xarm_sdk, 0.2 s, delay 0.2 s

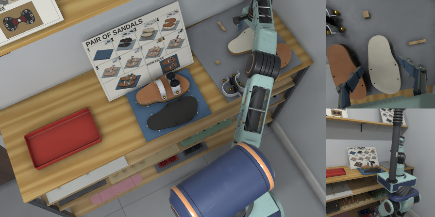R 568 -406 59, 0 0 -100, 99 11 0, 118. Base. Camera -124 277 1428, 38 -13 -92, -44 -90 -5
arm.set_servo_cartesian([567.6, -406.3, 59.0, 180.0, -0.2, 96.6])
arm.set_gripper_position(728)
base.move(0.0, 0.0, 0.0)

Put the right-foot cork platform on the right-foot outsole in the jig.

arm.set_servo_cartesian([571.4, -411.0, 50.8, 180.0, 0.0, 96.6])
base.move(0.1, 0.1, 0.0)
